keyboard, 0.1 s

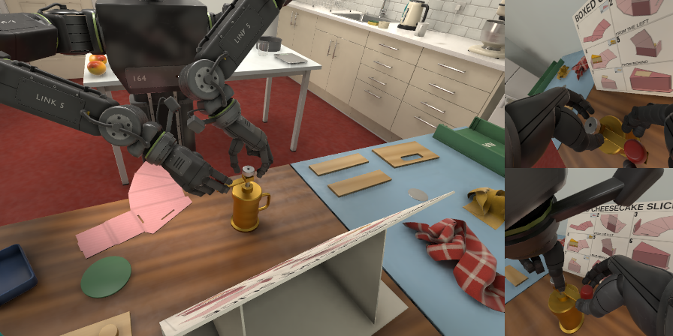R -41 359 444, 55 71 44, 62 0 -78, 24, tips 13 21 105, 20 58 106, 5 57 105, -8 34 56, -18 33 50. L 15 355 474, 0 100 0, -100 0 9, 34, tips 13 -16 104, 20 -63 106, 6 -62 106, -9 -34 55, -18 -33 50. Base. Camera 1316, 4 59 80, 100 -7 0

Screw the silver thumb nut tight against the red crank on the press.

L> x9 thumb 0 -2 0 index 0 3 0 middle 0 3 0
